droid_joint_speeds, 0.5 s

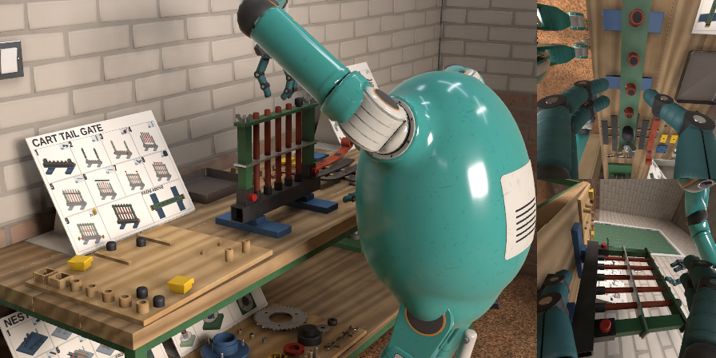R joints 69 80 -124 116 45 71 -10, 287 -174 962, 23 95 21, -24 -16 96, 126, tips 0 -75 146, 12 74 147, -12 74 147. L joints 132 37 -92 77 -50 90 65, 431 -12 1189, -3 -3 -100, 100 2 -3, 40, tips 0 29 145, 12 -28 146, -12 -28 146. Torso joints 485. Base. Camera -721 1568 1523, 58 -77 -28, -80 -60 -1

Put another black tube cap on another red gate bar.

[0.02, 0.02, 0.00, 0.02, -0.01, -0.01, 0.00, 0.00, 0.000, 0.000, 0.000, 0.000, 0.000, 0.000, 0.000, 0.000, 0.000, 0.03, 0.61, -0.08, 0.52, -0.06, 0.00, -0.11, 0.68, 0.000, 0.000, 0.000, 0.000, 0.000, 0.000, 0.000, 0.000, 0.000, -0.004, 0.000, 0.000, 0.000]
